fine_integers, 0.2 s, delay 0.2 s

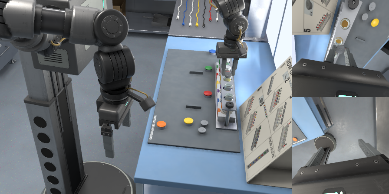R 394 -487 319, 0 0 -100, 0 -100 0, 110. L 620 137 182, 1 0 -100, -96 -27 -1, 28. Base. Camera 651 -1112 915, -23 78 -58, 96 28 0
39444,-48712,31865,-31415,0,3,11000,61998,13713,18222,-24970,19028,-97,2834,0,0,0

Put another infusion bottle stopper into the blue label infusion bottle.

39434,-48692,31875,-31416,0,1,11000,62802,13777,16502,-23786,20498,-65,1971,-2,0,4
